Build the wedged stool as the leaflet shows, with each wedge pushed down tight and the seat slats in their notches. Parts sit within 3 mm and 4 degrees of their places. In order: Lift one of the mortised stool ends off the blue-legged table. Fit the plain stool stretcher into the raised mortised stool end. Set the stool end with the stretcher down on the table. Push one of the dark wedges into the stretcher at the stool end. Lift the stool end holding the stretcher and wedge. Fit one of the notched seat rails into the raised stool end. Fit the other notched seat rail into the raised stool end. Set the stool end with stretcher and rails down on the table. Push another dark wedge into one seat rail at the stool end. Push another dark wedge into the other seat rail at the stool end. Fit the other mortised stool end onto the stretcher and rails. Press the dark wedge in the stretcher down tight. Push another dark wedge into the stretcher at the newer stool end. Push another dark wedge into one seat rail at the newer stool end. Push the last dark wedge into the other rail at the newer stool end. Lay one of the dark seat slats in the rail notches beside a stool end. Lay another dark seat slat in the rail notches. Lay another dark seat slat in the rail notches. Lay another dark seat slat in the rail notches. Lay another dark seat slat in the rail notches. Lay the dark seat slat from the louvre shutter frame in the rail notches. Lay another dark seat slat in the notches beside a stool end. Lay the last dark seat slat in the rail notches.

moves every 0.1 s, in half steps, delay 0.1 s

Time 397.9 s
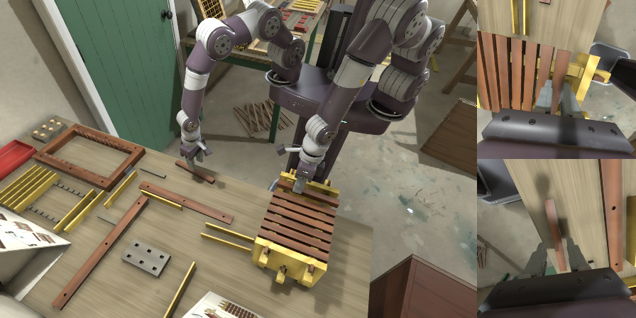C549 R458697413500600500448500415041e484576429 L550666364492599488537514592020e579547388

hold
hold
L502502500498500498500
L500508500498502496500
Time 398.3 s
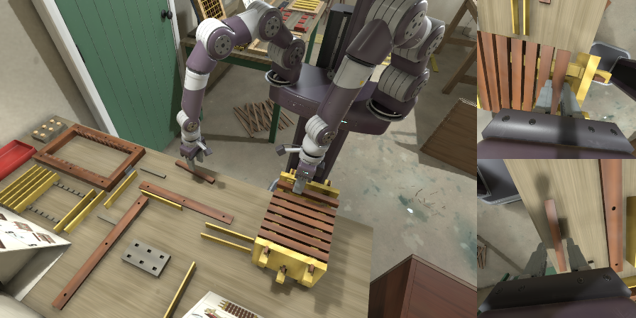C549 R458697413500600500448500415041e484576429 L549667364492599488537514592020e579547388

L500510498496502494500
L500510498496500494500
L500508500498500496500
L502506502
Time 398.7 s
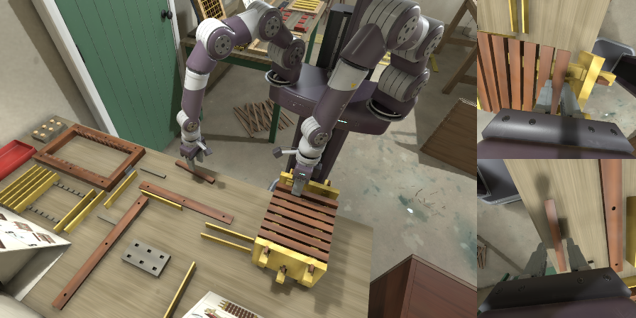C549 R458697413500600500448500415041e484576429 L549669364496599486538515591020e577549388

L504498500500500500500
L504492500
hold
hold
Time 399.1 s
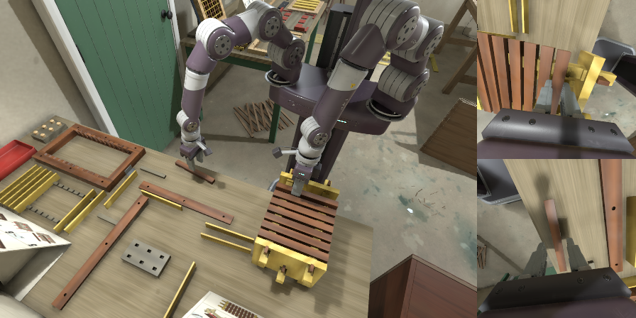C549 R458697413500600500448500415041e484576429 L549669364496599486538515591020e577549388

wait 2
L504496502
L504494504500500498500
L504494504
hold
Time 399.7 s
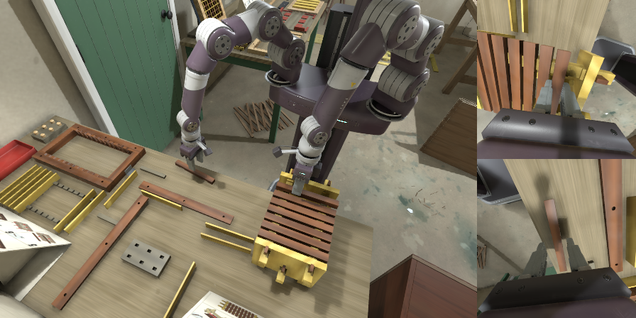C549 R458697413500600500448500415041e484576429 L549668364496599486538515591020e577549389

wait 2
L502498500500498500500
L502502500
L502504500
L502504500
